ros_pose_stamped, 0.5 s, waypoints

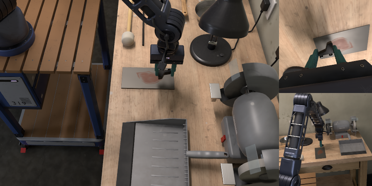R 386 580 61, 0 0 -100, -2 -100 0, 45. Camera 1037 500 883, -56 -1 -83, -2 100 0
pose: {position: {x: 0.3859, y: 0.5796, z: 0.0613}, orientation: {x: -1.000, y: 0.008, z: -0.001, w: 0.001}}
gripper: {position: 0.0450}

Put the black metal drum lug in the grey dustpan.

pose: {position: {x: 0.4029, y: 0.5786, z: 0.1028}, orientation: {x: -1.000, y: 0.009, z: 0.000, w: 0.000}}
gripper: {position: 0.0354}
